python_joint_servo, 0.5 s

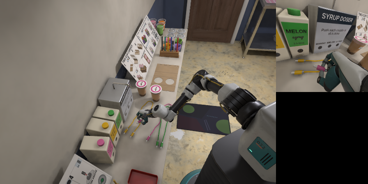R joints -38 60 100 -1 -49 135, 324 -570 61, 42 6 -91, 16 -99 1, 3, tips 18 34 106, 19 59 108, 6 45 63, -10 43 56, -22 42 51. Torso joints 423. Base. Camera 512 68 1099, -20 -65 -74, -91 40 -10
arm.servo_j([-0.662, 1.055, 1.752, -0.015, -0.855, 2.348])
arm.gripper.move(0.003)
arm.move_thumb(0.018, 0.034, 0.106)
arm.move_index(0.019, 0.059, 0.108)
arm.move_middle(0.006, 0.045, 0.063)
arm.move_ring(-0.010, 0.043, 0.056)
arm.move_little(-0.022, 0.042, 0.051)
torso.move(0.423)
base.move(0.000, 0.000, 0.000)

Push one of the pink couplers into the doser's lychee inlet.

arm.servo_j([-0.634, 1.099, 1.674, 0.101, -1.038, 2.559])
arm.gripper.move(0.000)
arm.move_thumb(0.019, 0.041, 0.102)
arm.move_index(0.020, 0.051, 0.104)
arm.move_little(-0.022, 0.042, 0.050)
